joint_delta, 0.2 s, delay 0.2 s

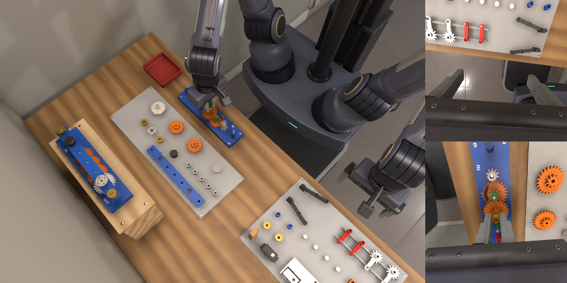R joints -16 16 7 108 -23 65 -54, 389 -133 70, 0 0 -100, 100 -5 0, 13. L joints 11 -4 1 98 -20 83 -8, 342 355 170, 0 0 -100, 0 -100 0, 110. Torso joints 381. Base. Camera 723 279 990, -26 -32 -91, -71 70 -4

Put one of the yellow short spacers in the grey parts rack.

R498497502493502511499497
